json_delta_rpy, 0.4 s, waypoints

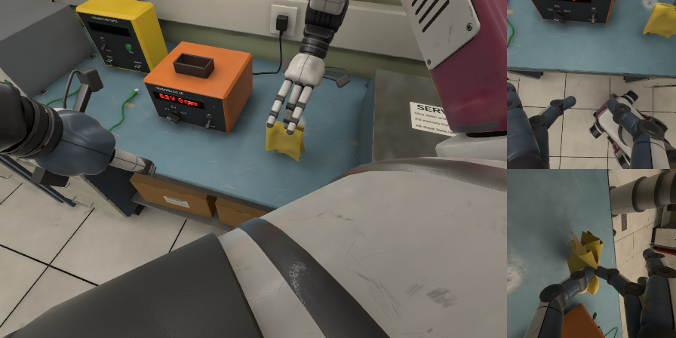R 457 -297 115, -33 46 -82, -49 66 57, 0, tips 0 -6 145, 23 80 145, 0 12 146, -23 78 145. L 427 46 192, 29 -32 -90, -72 -69 1, 45, tips 0 32 145, 23 -103 129, 0 -31 147, -23 -100 131. Camera 125 -33 505, 52 -26 -82, -45 -89 0

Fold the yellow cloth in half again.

{"right": {"position": {"x": -64.5, "y": 70.3, "z": 0.5}, "rotation": {"roll": 0.2, "pitch": 0.5, "yaw": 0.2}, "thumb": {"thumb_x": 0.0, "thumb_y": 7.5, "thumb_z": -3.2}, "index": {"index_x": 0.0, "index_y": -0.3, "index_z": 0.1}, "middle": {"middle_x": 0.0, "middle_y": -13.0, "middle_z": -5.2}, "ring": {"ring_x": 0.0, "ring_y": 0.4, "ring_z": 0.3}}, "left": {"position": {"x": -0.2, "y": 0.2, "z": 0.2}, "rotation": {"roll": 0.0, "pitch": -0.1, "yaw": 0.0}, "grip": 0.36, "thumb": {"thumb_x": 0.0, "thumb_y": 0.5, "thumb_z": -0.2}, "index": {"index_x": 0.0, "index_y": 0.4, "index_z": 0.6}, "middle": {"middle_x": 0.0, "middle_y": -0.7, "middle_z": -0.1}, "ring": {"ring_x": 0.0, "ring_y": -2.8, "ring_z": -2.8}}}
